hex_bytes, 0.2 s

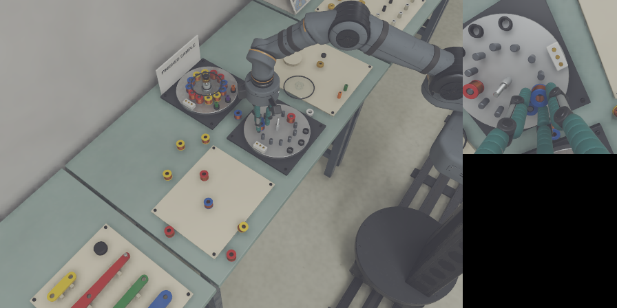R 73 1100 837, 2 100 0, -38 0 -92, 26. Base. Camera 2035, -2 84 55, 100 2 0

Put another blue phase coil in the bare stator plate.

7B97BC82D800800800DD4800800800
